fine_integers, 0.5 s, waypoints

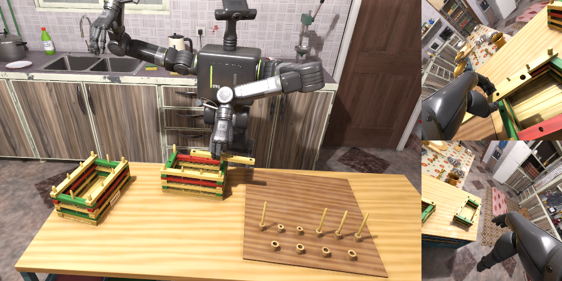R 310 -428 503, 0 0 -100, 99 -14 0, 96, tips 15 -12 123, 21 106 124, 4 106 125, -13 107 122, -28 104 102. L 463 62 175, 1 0 -100, -100 -10 -1, 18, tips 15 -32 124, 24 -64 125, 6 -64 125, -10 -43 56, -22 -41 51. Base. Camera 1331 257 806, -82 -21 -54, -26 97 2
31004,-42839,50278,-23703,-20546,-30,9600,1498,-1198,12309,2111,10567,12423,396,10620,12530,-1253,10670,12162,-2815,10437,10222,46343,6195,17516,-23204,21058,-174,1750,1485,-3153,12428,2367,-6396,12529,594,-6411,12516,-984,-4297,5565,-2169,-4148,5067,0,0,0

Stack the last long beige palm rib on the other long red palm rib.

30966,-42827,50286,-23704,-20549,-26,9600,1493,-1192,12310,2112,10562,12425,393,10616,12531,-1256,10666,12164,-2816,10434,10224,38540,-5382,16733,-23007,21248,-21,298,1612,-4311,12111,2275,-5818,12393,574,-5837,12314,-996,-4324,5545,-2094,-4063,5121,7,-3,-1
